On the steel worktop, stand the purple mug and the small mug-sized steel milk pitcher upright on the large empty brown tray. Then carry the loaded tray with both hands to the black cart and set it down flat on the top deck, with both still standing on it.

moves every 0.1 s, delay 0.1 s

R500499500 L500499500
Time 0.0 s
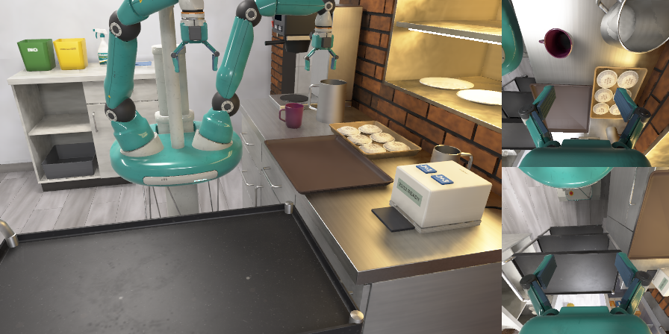C526 R462553524500600500598500522096e404524556 L569571624500600500598500522096e499519611

L497502501500498500500
L492507503500495500500
L486511506500491500500
L480515508500487500500
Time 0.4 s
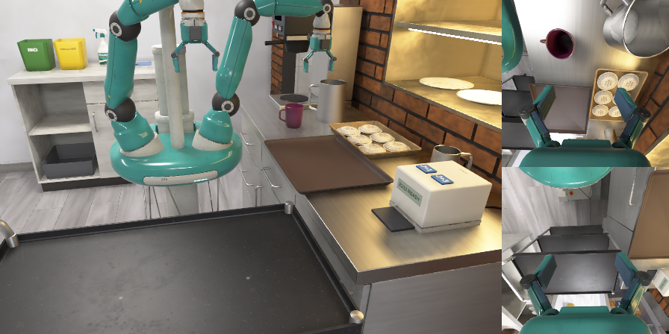C526 R462553524500600500598500522096e404524556 L567574625500600500596500527096e497519611

L476518508499485500500
L475518508499484500500
L476518509500483500500
L478520509501483500500
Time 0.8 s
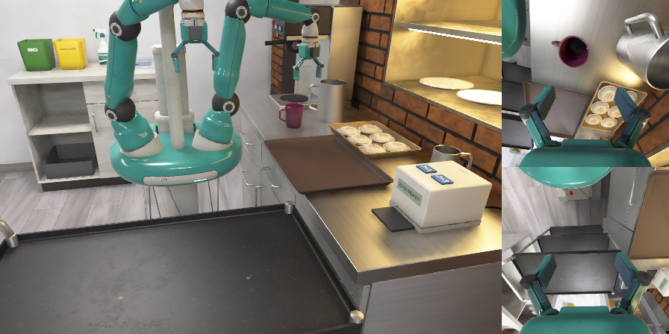C526 R462553524500600500598500522096e404524556 L557582629500600499587500549096e490517607

L479521508501483501500
L481523507500483501500
L485523506500485500500
L490522505501487500500
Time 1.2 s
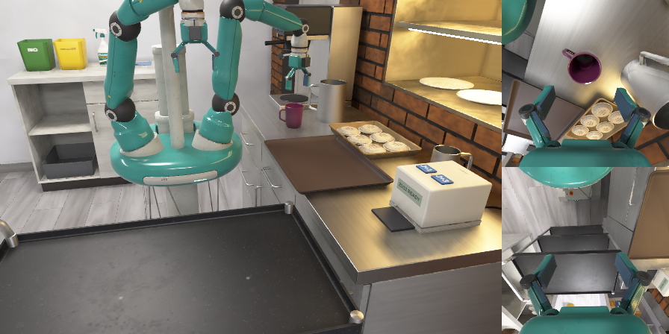C526 R462553524500600500598500522096e404524556 L548593632500600499572501570096e485516603

L494519503501491500500
L498515501500495500500
L499509500500497500500
hold
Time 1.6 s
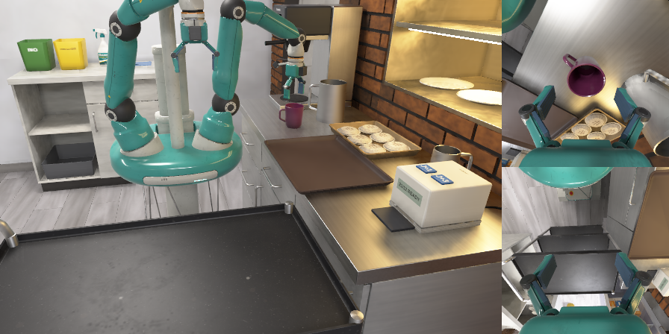C526 R462553524500600500598500522096e404524556 L546601633500600500563500578096e486516603

hold
hold
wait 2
L501498501
hold
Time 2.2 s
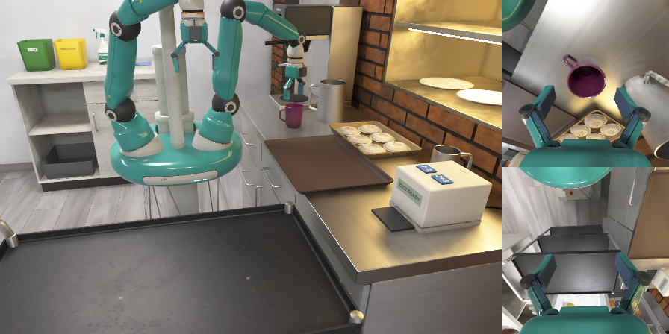C526 R462553524500600500598500522096e404524556 L546601633500600500562500578096e486516603

hold
L500500500
L500506500
L500513500
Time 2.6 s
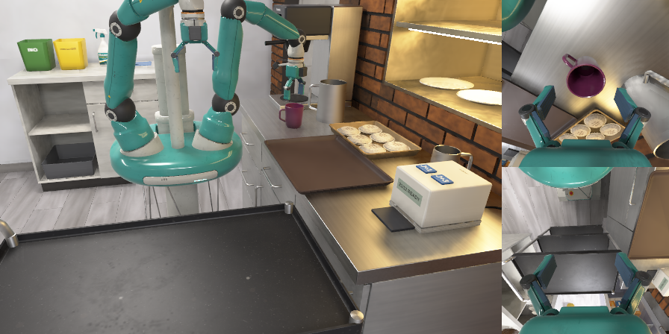C526 R462553524500600500598500522096e404524556 L546601633500600500562500578096e486516603

L500520500
L500525500
L500525500
L500521500
